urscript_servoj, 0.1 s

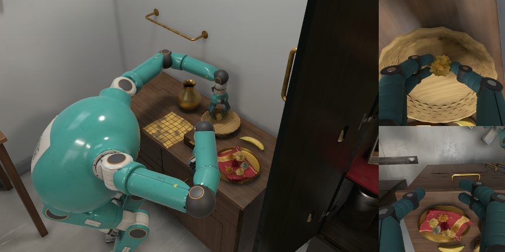R joints 127 73 -73 128 103 -90 -45, 423 -139 137, 0 0 -100, -63 78 0, 52, tips 0 -35 145, 12 34 146, -12 34 147. L joints 101 80 -64 94 -90 86 50, 576 324 39, 0 0 -100, 98 20 0, 25, tips 0 21 145, 12 -20 146, -12 -22 147. Torso joints 220. Base. Camera 270 -1040 1213, 8 74 -67, 99 -12 -1
servoj([2.2188, 1.2681, -1.2789, 2.2342, 1.7976, -1.5651, -0.7774]) # right
rq_move(150) # right
set_thumb([0.000, -0.035, 0.145]) # right
set_index([0.012, 0.034, 0.146]) # right
set_middle([-0.012, 0.034, 0.147]) # right
servoj([1.7636, 1.3955, -1.1095, 1.6359, -1.5731, 1.5014, 0.8659]) # left
rq_move(204) # left
set_thumb([0.000, 0.021, 0.145]) # left
set_index([0.012, -0.020, 0.146]) # left
set_middle([-0.012, -0.022, 0.147]) # left
set_torso([0.220])
set_base([0.000, 0.000, 0.0000])

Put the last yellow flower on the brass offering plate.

set_middle([-0.012, 0.035, 0.146]) # right
servoj([1.8241, 1.3969, -1.1294, 1.6598, -1.5464, 1.5334, 0.9010]) # left
rq_move(234) # left
set_thumb([0.000, 0.017, 0.144]) # left
set_index([0.012, -0.019, 0.146]) # left
set_middle([-0.012, -0.019, 0.146]) # left
set_base([0.000, 0.000, 0.0002])
